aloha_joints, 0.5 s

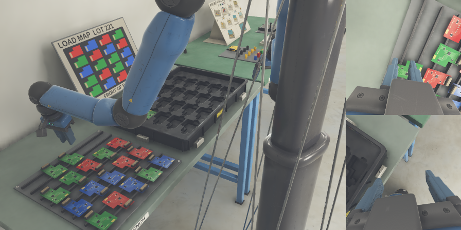R joints 51 -11 121 10 -86 -23, 341 -474 114, 39 -20 -90, -45 -89 0, 94. L joints 29 20 77 15 -98 -87, 529 397 72, 13 -23 -97, -87 -50 0, 25. Torso joints 799. Base. Camera -479 665 729, 69 -51 -51, -62 -79 -4
[0.505, 0.356, 1.352, 0.267, -1.703, -1.521, 0.26, 0.888, -0.200, 2.110, 0.179, -1.493, -0.396, 1.00, 0.799, 0.000, 0.000, 0.000]

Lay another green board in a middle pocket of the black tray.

[0.560, 0.434, 1.165, 0.260, -1.646, -1.738, 0.26, 0.888, -0.200, 2.110, 0.179, -1.493, -0.396, 1.00, 0.799, 0.000, 0.000, 0.000]
